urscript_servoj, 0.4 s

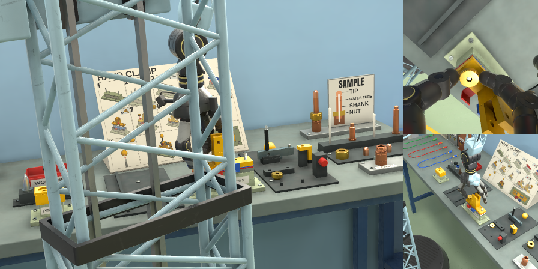R joints 73 68 14 125 45 -19 -44, 285 -368 98, 0 -2 -100, 39 -92 2, 28, tips 0 -29 176, 30 94 176, 0 22 178, -30 95 176. Torso joints 898. Camera -952 478 585, 79 -55 -28, -59 -81 -7
servoj([1.2672, 1.1818, 0.2400, 2.1851, 0.7808, -0.3239, -0.7658])
rq_move(208)
set_thumb([0.000, -0.029, 0.176])
set_index([0.030, 0.094, 0.176])
set_middle([0.000, 0.022, 0.178])
set_ring([-0.030, 0.095, 0.176])
set_torso([0.898])

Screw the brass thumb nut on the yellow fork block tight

servoj([1.2274, 1.1631, 0.2013, 2.1919, 0.7001, -0.2914, -0.8543])
rq_move(200)
set_index([0.030, 0.116, 0.163])
set_middle([0.000, 0.027, 0.178])
set_ring([-0.030, 0.114, 0.165])
